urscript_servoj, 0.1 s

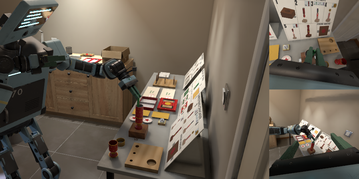R joints 79 20 -30 135 -117 65 -3, 384 22 1292, 34 94 -7, 86 -28 43, 110. L joints 53 61 -22 113 -131 71 29, 571 394 1035, 73 -4 -68, -5 -100 0, 12. Torso joints 460. Camera 1175 -595 1561, -49 78 -39, 84 54 2
servoj([1.3712, 0.3428, -0.5171, 2.3615, -2.0487, 1.1356, -0.0587]) # right
rq_move(0) # right
servoj([0.9290, 1.0571, -0.3798, 1.9724, -2.2810, 1.2432, 0.5144]) # left
rq_move(228) # left
set_torso([0.460])

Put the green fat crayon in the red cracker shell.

servoj([0.8595, 1.0517, -0.3861, 1.9667, -2.3279, 1.1781, 0.5249]) # left
rq_move(237) # left
